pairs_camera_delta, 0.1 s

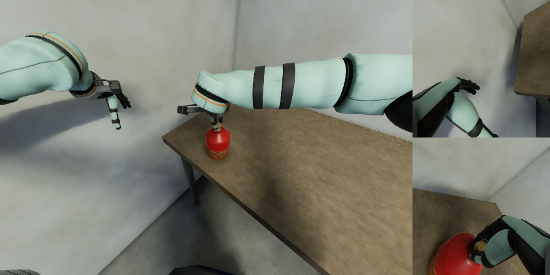R 35 -40 472, 6 69 72, 24 -71 66, 11, tips 13 24 104, 18 46 105, 3 49 106. L -255 -68 423, 4 72 70, 18 68 -71, 81, tips 13 17 100, 18 -95 101, 3 -96 102. Base. Head 12 32. Camera 436, -4 -71 -70

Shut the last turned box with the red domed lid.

R: position x=+0 y=+6 z=+5 rotation rx=+0.0 ry=-0.1 rz=+0.1 grip=-11 thumb thumb_x=+1 thumb_y=+11 thumb_z=-3 index index_x=+0 index_y=-6 index_z=-3 middle middle_x=+1 middle_y=-6 middle_z=-3 | L: position x=+0 y=+0 z=+0 index index_x=+0 index_y=-1 index_z=-1 middle middle_x=+0 middle_y=+0 middle_z=+0 | head pan=+0.1 tilt=+0.1
